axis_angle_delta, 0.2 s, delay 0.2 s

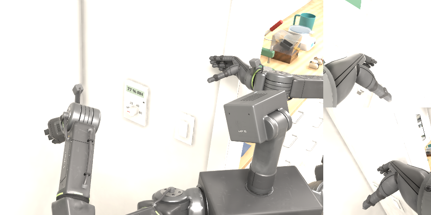R 367 52 1506, 35 88 -32, 93 -31 18, 81, tips 13 -10 103, 18 89 104, 3 89 105, -11 90 102, -24 88 86. L 302 453 1386, 79 -35 -51, -17 -91 37, 81, tips 13 10 103, 18 -89 104, 3 -89 105, -11 -90 102, -24 -88 86. Camera -762 447 2081, 84 -19 -51, -18 -98 7

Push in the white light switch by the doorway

right position: 0.1 0.2 0.0
left position: 8.5 -5.0 -6.2; rotation: 0.12 0.10 -0.99 18.0
